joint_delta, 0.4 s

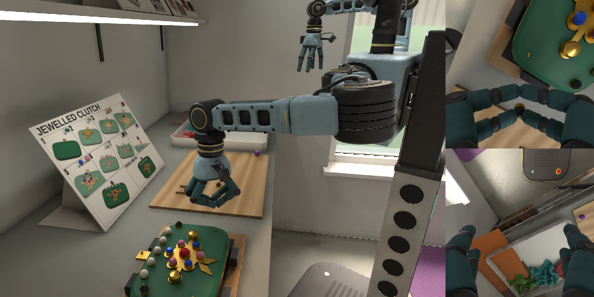R joints -1 140 24 114 -36 84 123, 365 -248 327, 0 0 -100, 0 100 0, 112, tips 19 -66 131, 19 66 131, -19 66 131, -19 -66 131. L joints 82 121 -91 121 -92 84 59, 243 521 81, -6 3 -100, 51 86 -1, 0, tips 19 6 108, 19 -7 108, -19 -11 109, -19 11 109. Torso joints 629. Base. Camera -167 1001 476, 58 -73 -36, -78 -62 0

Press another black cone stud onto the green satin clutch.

R500500499502499498501500 L520562500408507519373500t500499499i500502498m500505497r500495497 T501 B500500500
